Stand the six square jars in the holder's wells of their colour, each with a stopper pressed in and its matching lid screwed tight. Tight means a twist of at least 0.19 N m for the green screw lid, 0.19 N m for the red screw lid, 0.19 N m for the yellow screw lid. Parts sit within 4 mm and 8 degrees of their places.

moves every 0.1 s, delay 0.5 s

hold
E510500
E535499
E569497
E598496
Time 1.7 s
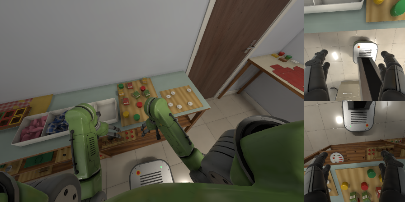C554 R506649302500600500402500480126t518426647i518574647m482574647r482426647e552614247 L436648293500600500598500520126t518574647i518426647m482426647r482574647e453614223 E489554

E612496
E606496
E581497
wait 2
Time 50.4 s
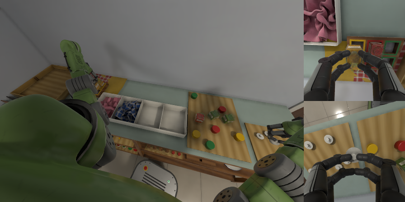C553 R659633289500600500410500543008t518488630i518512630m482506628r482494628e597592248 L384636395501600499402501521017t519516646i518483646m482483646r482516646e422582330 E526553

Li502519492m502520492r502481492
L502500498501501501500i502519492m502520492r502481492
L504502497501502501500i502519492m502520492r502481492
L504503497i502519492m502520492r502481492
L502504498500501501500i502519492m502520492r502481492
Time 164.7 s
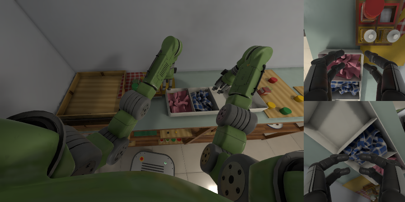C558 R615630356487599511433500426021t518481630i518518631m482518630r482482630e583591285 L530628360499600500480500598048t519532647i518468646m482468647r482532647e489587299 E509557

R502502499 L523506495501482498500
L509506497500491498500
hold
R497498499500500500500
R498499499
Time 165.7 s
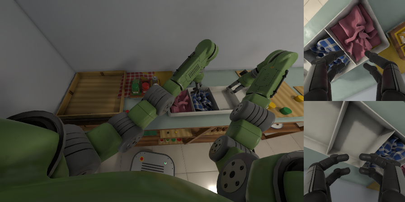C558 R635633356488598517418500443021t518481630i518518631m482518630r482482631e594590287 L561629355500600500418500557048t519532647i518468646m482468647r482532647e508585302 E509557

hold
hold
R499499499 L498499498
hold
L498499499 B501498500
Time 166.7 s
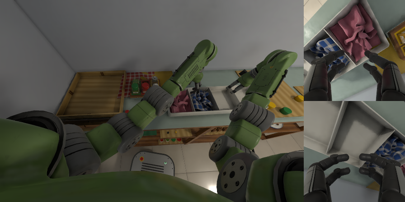C558 R634633357488598517418500443021t518481630i518518631m482518630r482482631e594590287 L561629356500600500418500557048t519532647i518468646m482468647r482532647e508586303 E509557

B509473495
B510469495
B511465494
B513462493
B514459493
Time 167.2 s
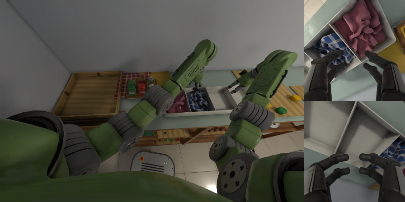C558 R634633357488598517418500443021t518481630i518518631m482518630r482482631e594590287 L561629356500600500418500557048t519532647i518468646m482468647r482532647e508586303 E509557

B515455492
B516452492
B517450491
B518447491
B518445490
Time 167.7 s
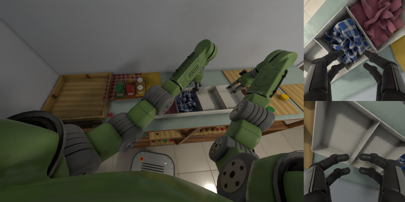C558 R634633357488598517418500443021t518481630i518518631m482518630r482482631e594590287 L561629356500600500418500557048t519532647i518468646m482468647r482532647e508586303 E509557

B518443490
B519442490
B520441490
B520440489
B520439489
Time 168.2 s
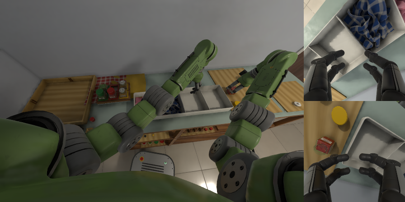C558 R634633356488598517418500443021t518481630i518518631m482518630r482482631e594590287 L561629356500600500418500557048t519532647i518468646m482468647r482532647e508586302 E509557

B520439489
B520439489
B520438489
B520439490
B520441490
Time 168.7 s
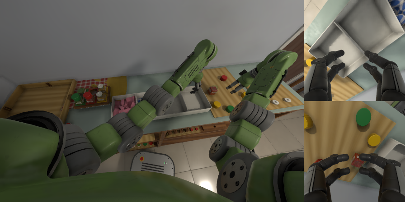C558 R634633356488598517418500443021t518481630i518518631m482518630r482482631e594590287 L561629356500600500418500557048t519532647i518468646m482468647r482532647e508586302 E509557

B519443490
B519444490
B518445491
B517448491
B516451491
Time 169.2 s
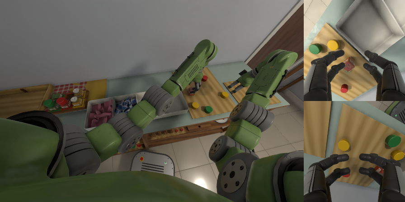C558 R634633357488598517418500443021t518481630i518518631m482518630r482482631e593590287 L560629356500600500418500557048t519532647i518468646m482468647r482532647e507586302 E509557

B516453491
B515455492
B514459493
B512463494
B511466494
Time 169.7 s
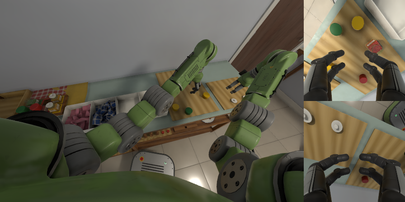C558 R634633356488598517418500443021t518481630i518518631m482518630r482482631e593590287 L560629356500600500418500557048t519532647i518468646m482468647r482532647e507586302 E509557

B510470495
B509474495
B508478496
B506482497
B505486498
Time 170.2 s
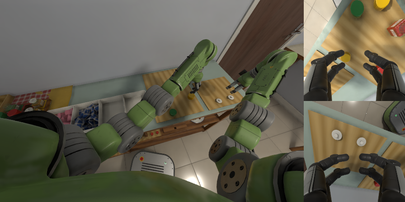C558 R633633356488598517418500443021t518481630i518518631m482518630r482482631e593590287 L560629355500600500418500557048t519532647i518468646m482468647r482532647e506586302 E509557

B503491498
B502495499
hold
hold
hold
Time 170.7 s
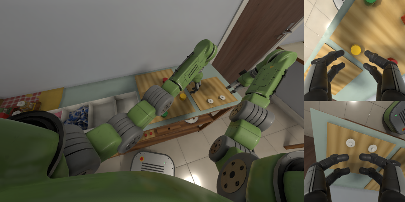C558 R633633356488598517418500443021t518481630i518518631m482518630r482482631e593590287 L560629356500600500418500557048t519532647i518468646m482468647r482532647e506586302 E509557

hold
hold
R498507503501500501500 L497507503500495500500
R496517508502500501500 L495517506500489500500
R494531512503500501500 L494532508500488500500
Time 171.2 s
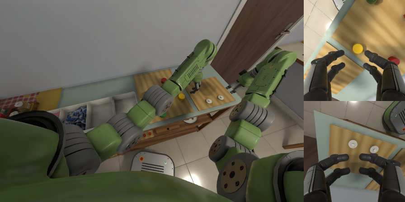C558 R634633357488598517418500443021t518481630i518518631m482518630r482482631e594590287 L560629356500600500418500557048t519532647i518468646m482468647r482532647e507586303 E509557

R494541512503500502500 L494542507501489499500
R496538508 L496537504501493499500
R498525503502500500500 L498525500
R498511499 L498511498
L498503498
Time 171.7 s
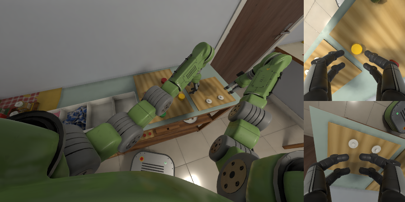C558 R633641360487597519418500443021t518481630i518518631m482518630r482482631e594594288 L559637358499600499411500546048t519532647i518468646m482468647r482532647e507590304 E509557

hold
L498499499
R499500499
R499502499499500499500 L497502499
R498504499498500498500 L497504499
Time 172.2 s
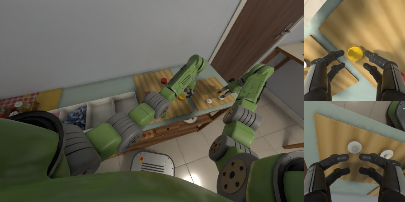C558 R632653362485597521418500443021t518481630i518518631m482518630r482482631e593600288 L559649359500600500409500541048t519532647i518468646m482468647r482532647e505597304 E509557

R497505499498500498500 L497506499
R498507499498500499500 L497508499
R498511499 L497512499
R499514499t500503500i500497500m500497500r500503500 L498514499t500497500i500502500m500503500r500497500
R499512499t500506500i500495500m500495500r500505500 L499512498t500491500i500508500m500509500r500491500
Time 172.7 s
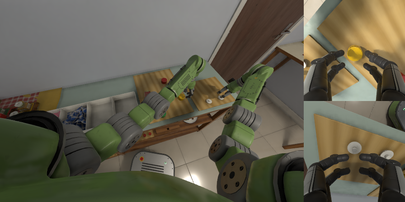C558 R632654362486597520418500443021t518481630i518518631m482518630r482482631e593600288 L558650360500600500409500541048t519532647i518468646m482468647r482532647e505598303 E509557

R499507499i500495500 L499507499t500487500i500512500m500512500r500488500
Ri500495500m500495500r500505500 Lt500487500i500512500m500512500r500488500
Rt500503500i500495500m500495500r500505500 Lt500499500i500501500m500501500r500498500
Rt500500499i500496498m500497498r500503498 L498500498t499495497i500508497m500508497r500493497
R499498498t500503497i500492495m500494496r500506496 L498499498t499489495i500516494m500516494r500485494
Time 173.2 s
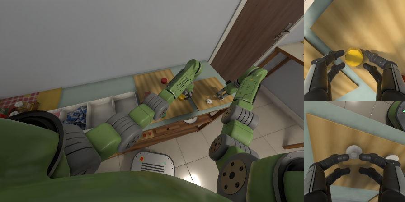C558 R632660362487598518418500443016t518484630i518516631m482516631r482484631e593602289 L558657360500600500409500541043t519529647i518470646m482471647r482529647e505600303 E509557

R499492497t500506495i500488492m500491493r500509493 L498490499
R500482493i500490494m500492495r500508495 L495478500500498500500i500514496m500514495r500486496
R503472482t500508496i500488494m500493497r500507497 L483466502500493500500t500490497r500487496
R505468473t500508497 L468460505500487500500t500489497i500515496m500515496r500486496
R505474474 L453470508500479500500t500488496i500517495m500517495r500484495
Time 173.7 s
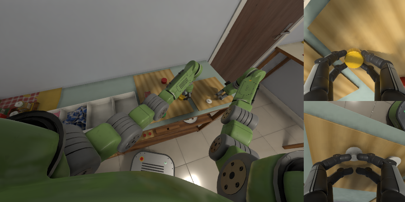C558 R632661362487598518418500443010t518486630i518512630m482509629r482491629e593602289 L558658360500600500409500541032t519523647i518475646m482476647r482523647e505601303 E509557

R503484480 L441484511499474501500t500486495i500519494m500519494r500482494
R501493490 L436493513499472501500i500520493m500520493r500481493
L436494514499471501500t499486495m500519493
L436495514499471501500
R499499498 L436495513499471501500
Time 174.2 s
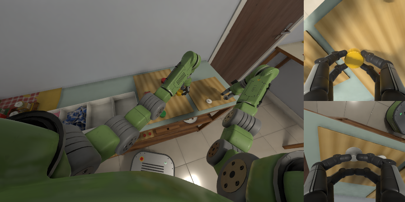C558 R634649353488597519418501443008t518488630i518512630m482506627r482494627e592602283 L546642363501600501403501522031t519522646i518475646m482477646r482523646e498600304 E509557

L436495512500471501500
L435494511500471501500
L434495510499471501500
L435495509499471501500
R499499500 L435495507500471501500
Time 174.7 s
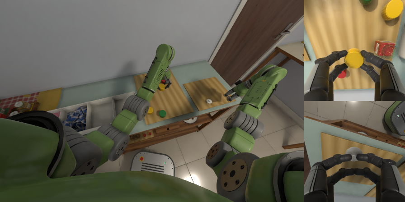C558 R635647351487598518418500443008t518488630i518512630m482506627r482494627e593601282 L512639370501600500405501470030t519522646i518476646m482478646r482522646e480604304 E509557

L435494505500470501500
L435494502500470500500t499488496i500517495m500517494r500483495
L435494500500471500500t499489497i500515496m500515495r500485496
L435495497500471501500t499488496i500517495m500517494r500483495
L436494495500471501500t499486495i500519494m500519493r500481493
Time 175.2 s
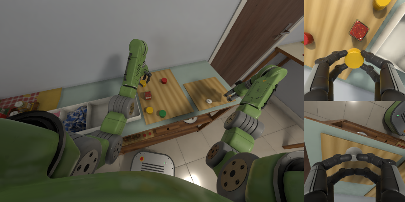C558 R635647351487597518418500443008t518488630i518512630m482506627r482494627e593601282 L478636376500600500435500424030t519522646i518476646m482478646r482522646e464602304 E509557

L437494493500471501500
L436494491500471501500t499490497i500513496m500513496r500487496
L437494489500471500500t499489496i500515495m500515495r500485495
L437494487500471500500t499488496i500518495m500517494r500483495
L438494484500471501500t499486495i500520494m500520493r500481494
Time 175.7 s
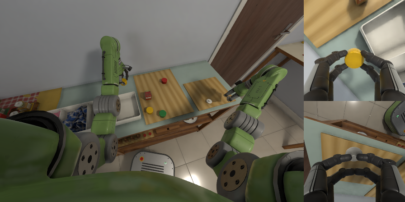C558 R635647351487597518418500443008t518488630i518512630m482506627r482494627e593601282 L443633375500600500485500401030t519522646i518476646m482478646r482523646e449599304 E509557

L439495482500471501500
L440494481500472501500r500481493
L439494480500472501500
L440494479500472501500
L440494479500472501500
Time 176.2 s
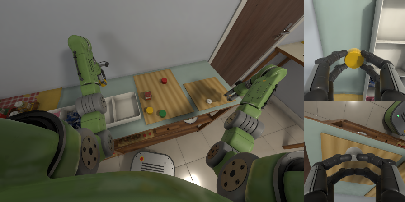C558 R635647351487598518418500443008t518488630i518512630m482506627r482494627e593601282 L409631369500600500540500408030t519522646i518476646m482477646r482522646e434596302 E509557

L440494479500472501500
L440494479501472501500
L441496480501473501500
L446498481500475501500
L461503485500481501500
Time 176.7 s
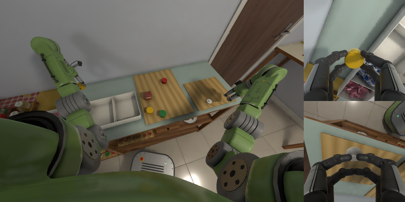C558 R635647351487598518418500443008t518488630i518512630m482506627r482494627e594601282 L375628359500600499581499442030t519522646i518476646m482477646r482522646e417593301 E509557

L478507492501489501500
L492505497
L499501499
Lt499489496i501516495m501516494r501485495
L501499498500500501500t499491497i501513496m501513495r501488496
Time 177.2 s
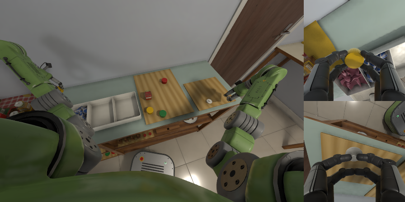C558 R635647351487598518418500443008t518488630i518512630m482506627r482494627e594601282 L347627349501600499599499485030t519522646i518476646m482478646r482522646e400590301 E509557

Li501513496m501513496r501488496
L501499499i501513496m501513496r501488496
Lm501513496r501487496
hold
R501500499 L502498499
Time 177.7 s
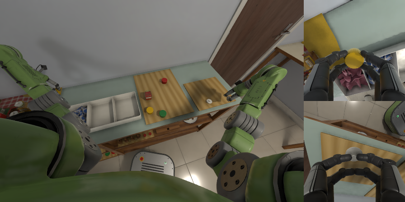C558 R635647351487598518418500443008t518488630i518512630m482506627r482494627e594601282 L344629349500600500599500489030t519522646i518476646m482477646r482522646e398592300 E509557

R502500498 L504498499
R502500498
L502499498
R501500499
hold
hold
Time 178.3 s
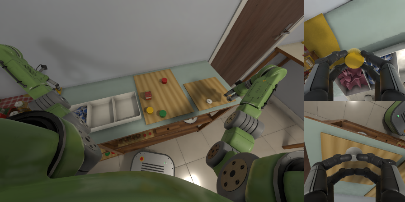C558 R635647351487598518418500443008t518488630i518512630m482506627r482494627e594601282 L344629349500600500599500489030t519522646i518476646m482477646r482522646e399592300 E509557

B498505500
B494515501
B489527501
B485538501
B482546502
B480552503
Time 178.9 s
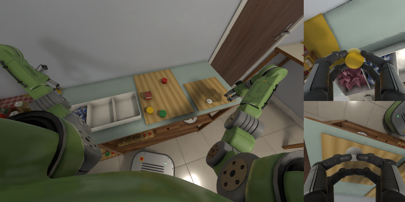C558 R635648351487598518418500443008t518488630i518512630m482506627r482494627e593601282 L344629349500600499599500489030t519522646i518476646m482477646r482522646e398592300 E509557

B478556502
B478557502
B479554502
B480551502
B482544502
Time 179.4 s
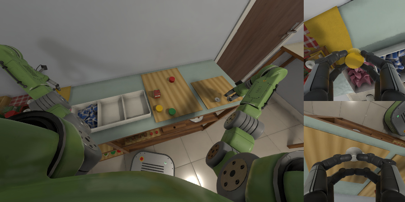C558 R635647351487598518418500443008t518488630i518512630m482506627r482494628e594601282 L344629348500600500599500489030t519522646i518476646m482477646r482522646e398592300 E509557

B486535502
B490525501
B495514500
hold
Li501514496m501513496r501488496
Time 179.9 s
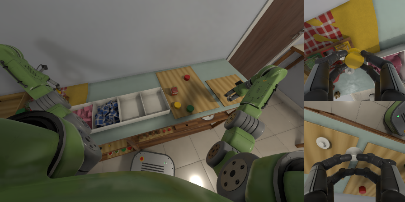C558 R636647351488598518418500443008t518488630i518512630m482506627r482494628e595601282 L345629349500600500599500489030t519522646i518476646m482477646r482522646e400592301 E509557

hold
hold
L497500497
hold
Li501514496m501513496r501488497
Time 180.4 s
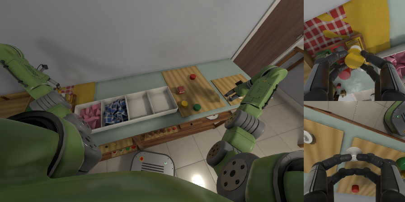C558 R636648351487598518418500443008t518488630i518512630m482506627r482494628e595601282 L345629349500600499599500489030t519522646i518476646m482477646r482522646e399592300 E509557

Li501514496m501513496r501488497
Li501514496m501513496r501488497
Li501514496m501513496r501487496
L501504499i501514496m501513496r501487496
L502513502i501514496m501513496r501487496
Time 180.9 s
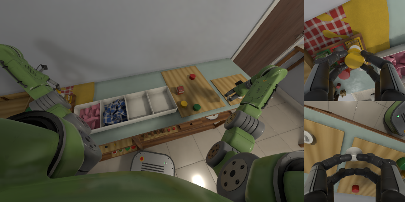C558 R636647351488598518418500443008t518488630i518512630m482506627r482494628e595601282 L345629349500600500599500489030t519522646i518476646m482477646r482523646e399592300 E509557

L503518503i501514496m501513496r501487496
L503517501i501514496m501513496r501487496
L502514499i501514496m501513496r501487496
L501509499i501514496m501513496r501488496
L501507498501509500500t499489497i501514496m501513496r501486496
